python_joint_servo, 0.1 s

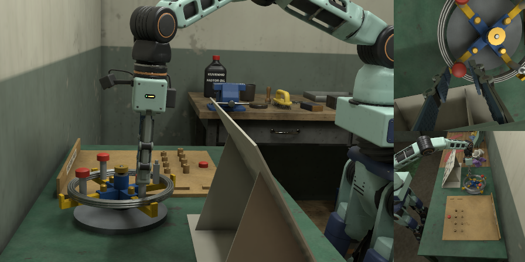R joints -5 63 38 61 -39 64 40, 637 257 980, 6 0 -100, 4 -100 0, 39. Torso joints 455. Base. Camera 640 1147 1249, -12 -97 -21, -99 11 4
arm.servo_j([-0.089, 1.094, 0.671, 1.072, -0.682, 1.124, 0.702])
arm.gripper.move(0.039)
torso.move(0.455)
base.move(0.000, 0.000, 0.000)

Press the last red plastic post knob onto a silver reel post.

arm.servo_j([-0.076, 1.093, 0.702, 1.070, -0.705, 1.144, 0.710])
torso.move(0.454)
